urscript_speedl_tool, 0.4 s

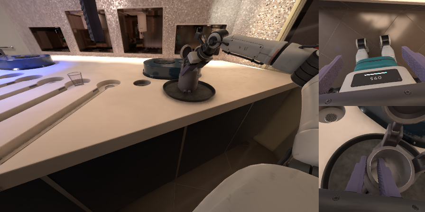R 159 199 669, -29 72 63, 91 0 42, 24. L -130 -6 107, 0 100 0, 82 0 58, 128. Camera 325, 0 56 83, 100 0 0

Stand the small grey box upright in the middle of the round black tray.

speedl(in_tool([0.006, -0.004, -0.010, 0.00, 0.01, 0.00]), a=5) # right
rq_move(255) # right
speedl(in_tool([0.000, 0.000, 0.000, 0.00, 0.00, 0.00]), a=5) # left
rq_move(0) # left
